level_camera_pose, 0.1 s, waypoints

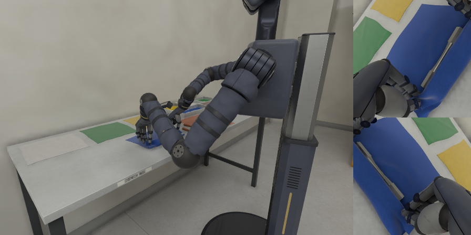R -2 382 1022, 16 98 -7, -92 17 36, 0, tips 14 44 123, 24 47 125, 4 48 126, -10 43 56, -22 42 51. L -133 382 883, 7 99 -15, 41 -17 -90, 0, tips 14 -38 125, 20 -50 126, 3 -51 125, -13 -51 122, -28 -53 110. Base. Camera 1211, 0 29 96, 100 0 0
R500595506516598493408517536000t500500500i500500500m500500500r500500500l500500500 L467595471507599485541483410000t500500500i500500500m500500500r500500500l500500500 B500500500

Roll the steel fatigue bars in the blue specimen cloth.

R500595506516598493408518536000t503514494i498494497m501491495l501500500 L466595472507599485541483410028t501516499i500481500m500483500r500482500l500482501
